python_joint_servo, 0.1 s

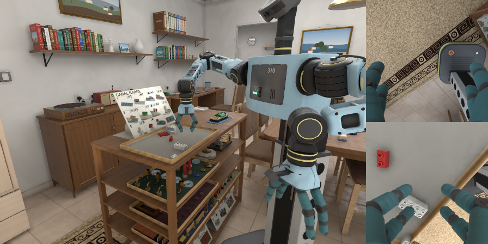R joints -30 109 12 132 -89 65 65, 335 -309 91, 0 2 -100, -96 28 1, 38, tips 18 -27 131, 19 27 131, -19 27 131, -19 -27 131. L joints 71 101 -92 138 -103 74 -52, 282 344 69, 0 0 -100, 0 -100 0, 112, tips 19 66 131, 19 -66 131, -19 -66 131, -19 66 131. Torso joints 738. Base. Camera 663 667 421, -29 -92 -27, -95 31 -2
right.servo_j([-0.517, 1.907, 0.213, 2.307, -1.552, 1.132, 1.132])
right.gripper.move(0.038)
right.move_thumb(0.018, -0.027, 0.131)
right.move_index(0.019, 0.027, 0.131)
right.move_middle(-0.019, 0.027, 0.131)
right.move_ring(-0.019, -0.027, 0.131)
left.servo_j([1.238, 1.766, -1.606, 2.400, -1.791, 1.283, -0.907])
left.gripper.move(0.112)
left.move_thumb(0.019, 0.066, 0.131)
left.move_index(0.019, -0.066, 0.131)
left.move_middle(-0.019, -0.066, 0.131)
left.move_ring(-0.019, 0.066, 0.131)
torso.move(0.738)
base.move(0.000, 0.000, 0.000)

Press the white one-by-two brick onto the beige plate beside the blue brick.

right.servo_j([-0.666, 2.015, 0.324, 2.274, -1.533, 1.047, 0.968])
left.servo_j([1.239, 1.767, -1.606, 2.401, -1.789, 1.284, -0.906])
